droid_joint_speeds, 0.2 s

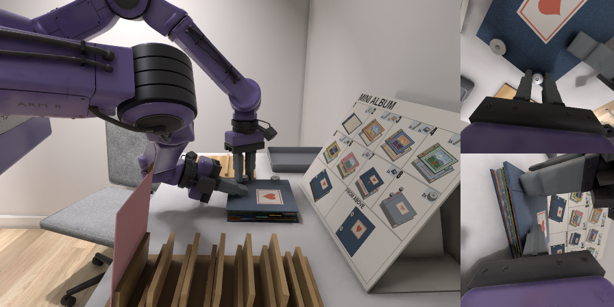R joints 85 -6 55 88 -13 106 3, 543 65 42, 93 -9 -37, 36 -3 93, 0. L joints 122 -12 3 78 18 -51 127, 575 147 47, 0 1 -100, -97 -26 0, 24. Torso joints 735. Base. Camera 342 -581 348, 25 92 -30, 97 -26 0

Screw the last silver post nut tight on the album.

[-0.01, 0.00, -0.01, 0.00, -0.01, 0.00, 0.01, 1.00, -0.05, 0.33, 0.36, 0.00, -0.71, -0.01, -1.50, 0.80, 0.005, 0.000, 0.000, 0.00]
